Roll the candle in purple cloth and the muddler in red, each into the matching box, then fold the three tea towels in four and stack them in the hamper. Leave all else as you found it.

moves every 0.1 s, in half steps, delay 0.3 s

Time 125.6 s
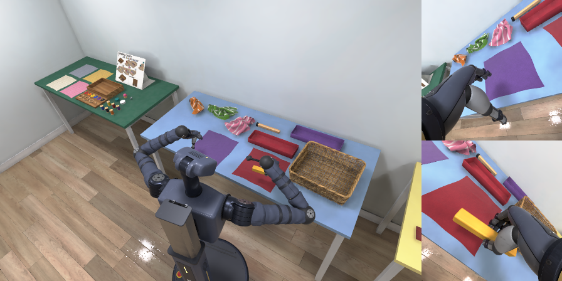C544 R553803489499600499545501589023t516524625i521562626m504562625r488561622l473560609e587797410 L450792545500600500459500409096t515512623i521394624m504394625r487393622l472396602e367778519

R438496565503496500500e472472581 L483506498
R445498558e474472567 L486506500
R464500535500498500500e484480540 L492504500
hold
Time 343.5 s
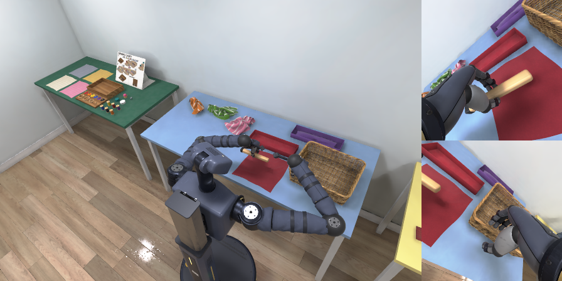C544 R589790472499600500556500583044t514517624i521576626m504576625r488577621l473579609e601760376 L542805525500600500444500417019t516473625i524440626m506439625r490457556l478459551e460785538

L525550483
L522556483500502500500
L520558485
L515558487
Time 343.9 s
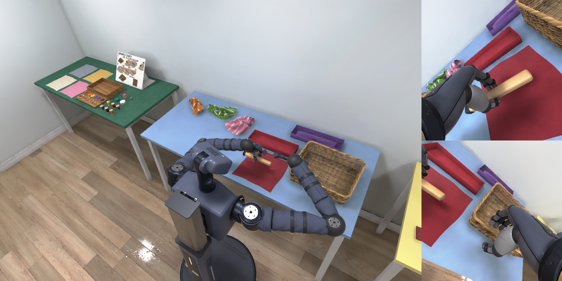C544 R589790472500600500556500583044t514517624i521576626m504576625r488577621l473579609e601760376 L546812522500600500443500418019t516473625i524440626m506439625r490457556l478459551e462788536

L511556491
L506552494t502480494e497518494
L503538497
L501526499
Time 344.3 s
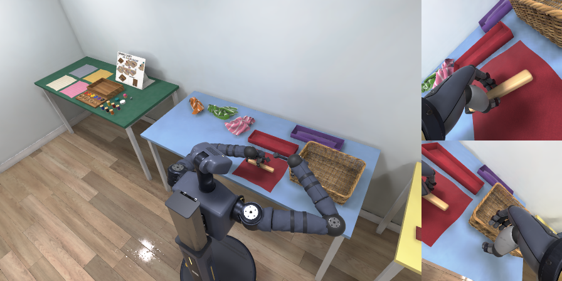C544 R589790472500600500556500583044t514517624i521576626m504576625r488577621l473579609e601760376 L550825519500600500443499418019t516473625i524440626m506439625r490457556l478459551e464794533

L500514500
L500504500
hold
hold
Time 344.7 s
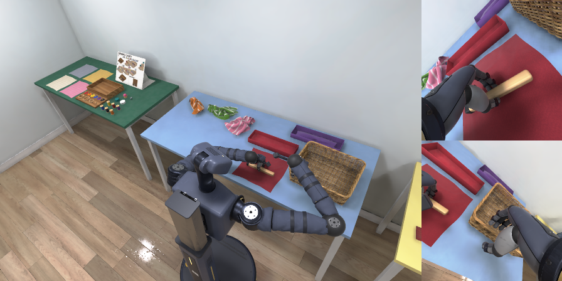C544 R589790472500600500556500583044t514517624i521576626m504576625r488577621l473579609e601760376 L551832519500600500443500418019t516473625i524440626m506439625r490457556l478459551e464798532

Lt501490498i499506498m500504499
Lt500501500i500501500m500501500
Lt500501500i500498500m500499500
Lt500502500i500497500m500497500
Lt500503500i500496500m500496500
Lt500507500i500489500m500492500r500501502l500501501
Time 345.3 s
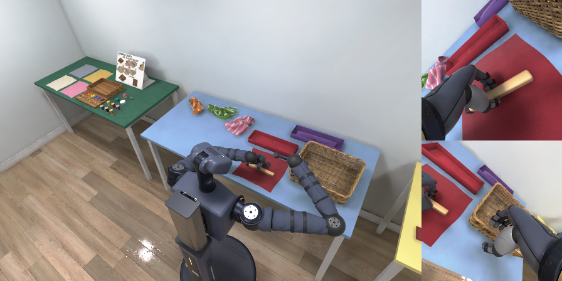C544 R589790472499600500556500583044t514517624i521576626m504576625r488577621l473579609e601760376 L551833519500600500443500418021t515475625i524439626m506438626r490457556l478459551e464798532

Lt500509499i499487499m500488499r500504504l501502505
Lt500505499r500501505l500501504
Lm500495500r500501503l500501503
Li500499500r500499504l501501504
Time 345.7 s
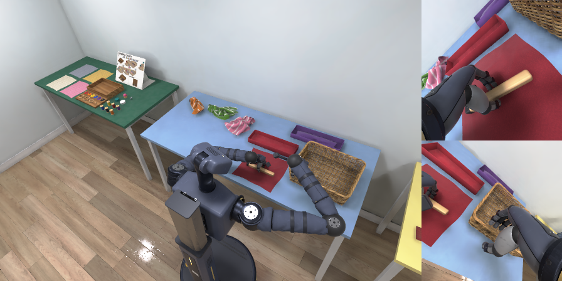C544 R589790472499600500556500583044t514517624i521576626m504576625r488577621l473579609e601760376 L551832519500600500443500418034t515480625i524430626m506431626r490457557l478459551e464798532

Ll501501504
Lr500499503
Lr500500502
Lt500499500l500500501
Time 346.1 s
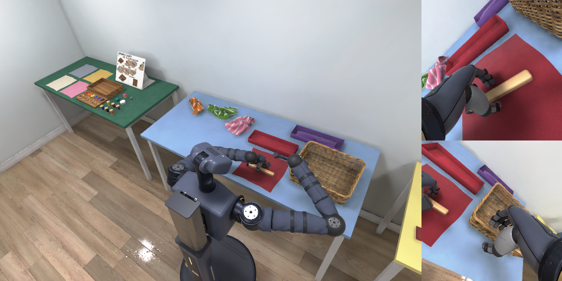C544 R589790472499600500556500583044t514517624i521576626m504576625r488577621l473579609e601760376 L551832519500600500443500418045t515483624i524424625m506424625r490459562l479461557e464798532

Lr500501501
Lr500501501
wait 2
L499502501
hold
L500500500
hold
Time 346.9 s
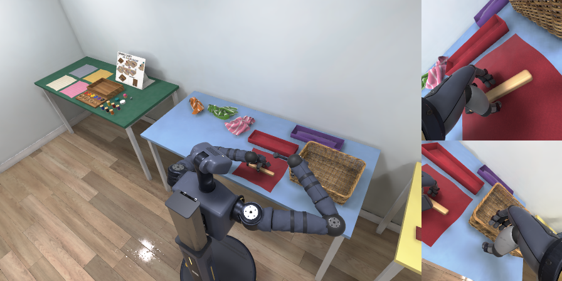C544 R589790472499600500556500583044t514517624i521576626m504576625r488577621l473579609e601760376 L551833519500600500443500418044t515483624i524424625m506424625r490460566l478461560e464798532

R497500500 L500498500
R485506505 L500488500
R468512511500502500500 L499476499500502500500
R456516516 L499468499
R454520516 L497466500
R455524515499502499500 L494468497
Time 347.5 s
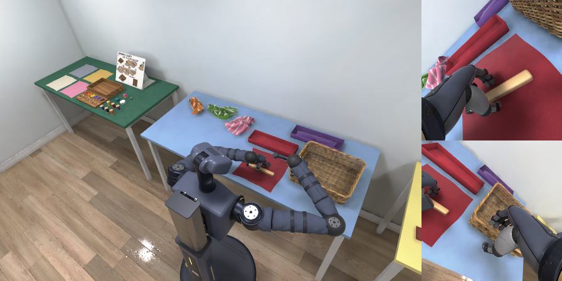C544 R588790472499600500556500583044t514517624i521576626m504576625r488577621l473579609e601760377 L551832519500600500443500418044t515483624i524424625m506424625r490460566l478461560e464798532

R458528515499502496500 L486472497500500497500
R459530514497502494500 L470474502497502494500
R461532512496502493500 L453476505496502493500
R468530511494502494500 L441480507494502494500
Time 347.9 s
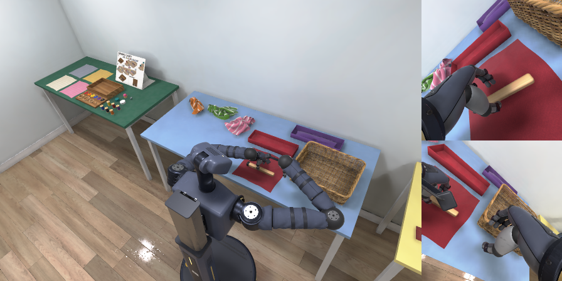C544 R579794476500600500557500582044t514517624i521576626m504576625r488577621l473579609e602760384 L550825518500600500442500419044t515483624i524424625m506424625r490460566l478461560e464795533

R475530509496502496500 L434484508496500496500
R480528506497500494500e499498530 L435490507497500497500e435498518
R486522503499500496500 L445494505497502497500
R493512502 L466496504
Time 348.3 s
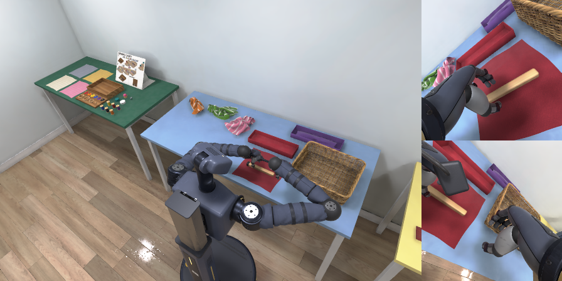C544 R571801478504600497559500581044t514517624i521576626m504576625r488577621l473579609e603760395 L541820519505600497441500419044t515483624i524424625m506424625r490460566l478461560e456795536

hold
hold
hold
hold
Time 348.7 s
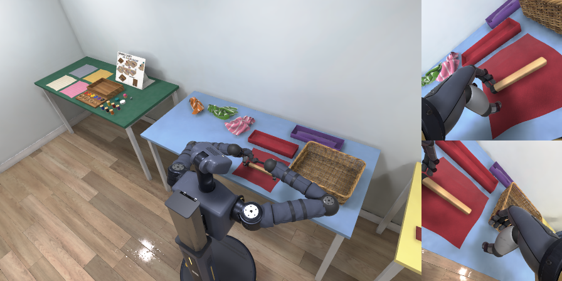C544 R568806479507600495559500581044t514517624i521576626m504576625r488577621l473579609e603760399 L530818520507600495440501420044t515483624i524424625m506424625r490460566l478461560e444795539

Lt499503501i499496501m500504498
Lt499512502i497486502m499520487
Lt500522501i495477500m499527471
Lt500524498i494477497m500525459
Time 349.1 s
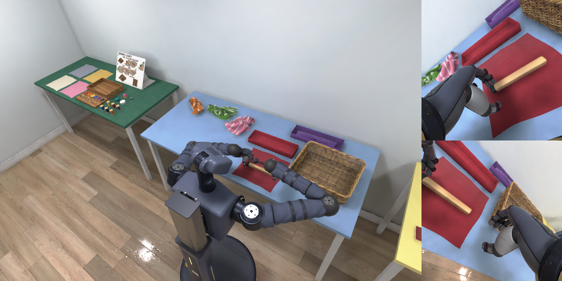C544 R568806479507600495559500581044t514517624i521576626m504576625r488577621l473579609e603760399 L530818520507600495440500420044t515483624i524424625m506424625r490460566l478461560e444795539

Lt501517497i495486496m501512466
Lm501504484
Lm500501493
Li499499500m500500496
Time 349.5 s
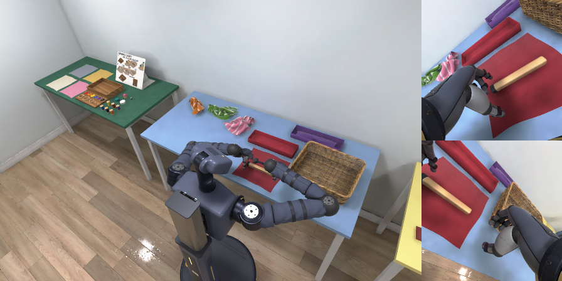C544 R568806479507600495559500581044t514517624i521576626m504576625r488577621l473579609e603760399 L530818520507600495440500420062t515504625i519400626m505453595r490460566l478461560e444795539

hold
Rt501498501i500503501m500497499r500499500
Rt500489501i498513501m500484489r500490497l500495500
Rt500479501i496522500m501470470r501471480l503478493
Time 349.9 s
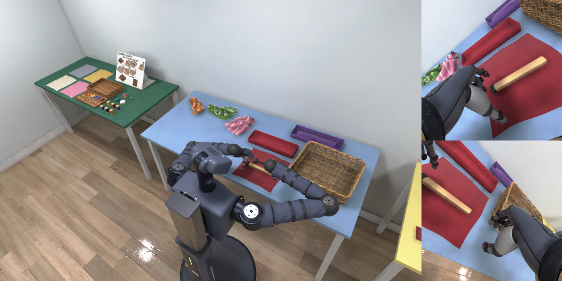C544 R568806479507600495559500581044t514517624i521576626m504576625r488577621l473579609e603760399 L530818520507600495440500420072t515512623i516394623m506457576r490460566l478461560e444795539

Rt500475498i495523497m502473461r502466460l506461473
Rt500482497i496515496m501487467r502479455l505468457
Ri498506498m501497480r501492471l502486461
Rm501499491l500499479
